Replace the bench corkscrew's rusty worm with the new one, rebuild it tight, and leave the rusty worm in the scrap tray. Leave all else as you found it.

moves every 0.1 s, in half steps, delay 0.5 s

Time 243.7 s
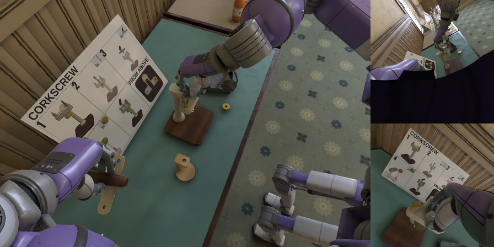C562 R503624342497600502410497544027t515526624i524568625m507569625r490541561e579582386 L461596275500600500484500401015t515469624i524438625m506438625r490457556e505590223

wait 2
R500494500
R500486500t500499500i499501500e502488499
R500474502
R499462504i500501500
R500448502499500498500
R502440500t500499500i500501500m500501500
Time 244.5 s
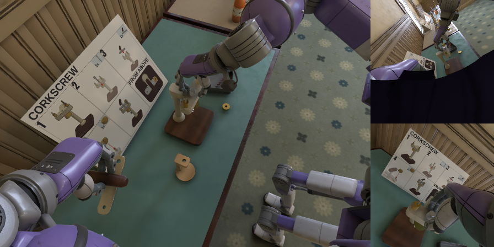C562 R503624342497600502410497544029t515525624i524569625m507570625r490540566e579581386 L461596275500600500484500401015t515469624i524438625m506438625r490457556e505590223

R511436505499502498500
R523440514499504498500t500498500i500501500m500502500
R541454527499508498500i500501500
R556472539500512498500i500502500
R567482546500516500500t500499500
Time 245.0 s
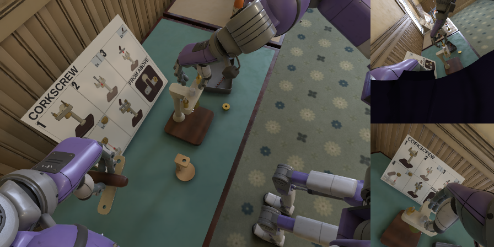C562 R503612342498600501410498544031t515524624i524570625m507570625r490540566e579575385 L461596275500600500484500401015t515469624i524438625m506438625r490457556e505590223

R569488544500516500500t500498500i500502500m500501500
R571488545500514498500i500501500e562494532
R569488544500514498500i500501500m500502500
R566490543499514498500
R556492539500512500500t500499500i500501500
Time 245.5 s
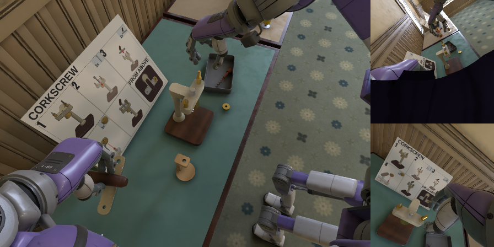C562 R515602350499600500415499552035t515522624i524572625m507572625r490540566e589571390 L461596275500600500484500401015t515469624i524438625m506438625r490457556e505590223

R548494532500510500500
R537494526500508498500
R525496516
R514500510500502498500
R507500506
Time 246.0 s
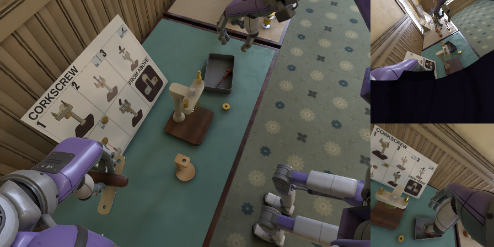C562 R534599362499600500422499563038t515520624i524574625m507574625r490540566e606571397 L461596275500600500484500401015t515469624i524438625m506438625r490457556e505590223

hold
hold
hold
L503500505
L506502510
